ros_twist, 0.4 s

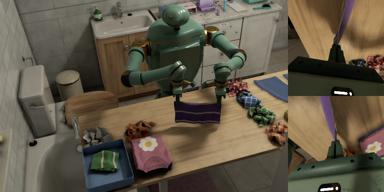R 523 -145 183, 3 -1 -100, 94 -35 3, 3. L 606 63 181, 3 -1 -100, -94 35 -3, 3. Base. Camera 1736 -584 1243, -77 16 -62, 26 96 -7

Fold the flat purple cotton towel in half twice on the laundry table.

right_twist: {linear: {x: 0.101, y: 0.005, z: 0.011}, angular: {x: -0.02, y: -0.04, z: 0.07}}
right_gripper: {position: 0.005}
left_twist: {linear: {x: 0.078, y: 0.015, z: 0.012}, angular: {x: -0.01, y: -0.06, z: 0.09}}
left_gripper: {position: 0.005}
cmd_vel: {linear: {x: 0.000, y: 0.000}, angular: {z: 0.000}}
